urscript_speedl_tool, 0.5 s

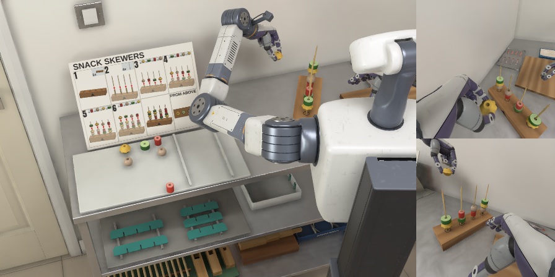R 497 1108 1365, -48 88 -2, -30 -14 94, 96, tips 15 -12 123, 21 106 124, 4 106 125, -13 107 122, -28 104 102. L 221 1024 1478, 45 86 -23, -45 0 -90, 13, tips 15 -26 124, 15 -65 126, 6 -44 66, -10 -41 60, -21 -41 54. Base. Camera 1261, -1 69 72, 100 1 0

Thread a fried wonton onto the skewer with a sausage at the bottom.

speedl(in_tool([0.000, 0.000, 0.000, 0.00, 0.00, 0.00]), a=5) # right
rq_move(0) # right
set_thumb([0.000, 0.000, 0.000]) # right
set_index([0.000, 0.000, 0.000]) # right
set_middle([0.000, 0.000, 0.000]) # right
set_ring([0.000, 0.000, 0.000]) # right
set_little([0.000, 0.000, 0.000]) # right
speedl(in_tool([0.107, -0.122, 0.032, -0.14, 0.00, 0.23]), a=5) # left
rq_move(255) # left
set_thumb([0.000, 0.000, 0.000]) # left
set_index([0.000, 0.000, 0.000]) # left
set_middle([0.000, 0.000, 0.000]) # left
set_ring([0.000, 0.000, 0.000]) # left
set_little([0.000, 0.000, 0.000]) # left
set_base([0.000, 0.000, 0.000])
